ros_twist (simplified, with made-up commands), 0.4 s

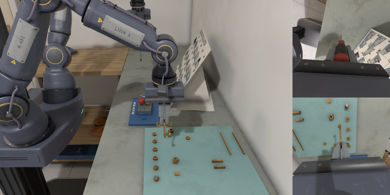R 526 -187 963, 0 0 -100, -100 1 0, 4. L 429 385 1102, 0 0 -100, 96 28 1, 29. Base. Camera 498 -761 1350, -4 88 -47, 100 2 -4

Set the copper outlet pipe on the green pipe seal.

right_twist: {linear: {x: -0.083, y: 0.229, z: -0.001}, angular: {x: -0.03, y: 0.01, z: -0.01}}
right_gripper: {position: 0.000}
left_twist: {linear: {x: 0.000, y: 0.000, z: 0.000}, angular: {x: 0.00, y: 0.00, z: 0.00}}
left_gripper: {position: 0.001}
cmd_vel: {linear: {x: 0.000, y: 0.000}, angular: {z: 0.000}}
